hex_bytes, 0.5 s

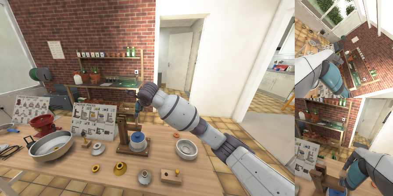R -70 368 562, -34 94 5, 17 1 98, 13, tips 22 34 153, 23 80 155, 9 56 79. L -563 -54 250, 43 12 90, 89 -20 -40, 119, tips 21 13 152, 30 -130 154, 6 -130 154. Base. Camera 673, 0 40 91, 100 0 0

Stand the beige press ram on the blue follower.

74F8039F6800800800FFF800800800800800800800800800800800800800800800000800800800800800800800800800800800800
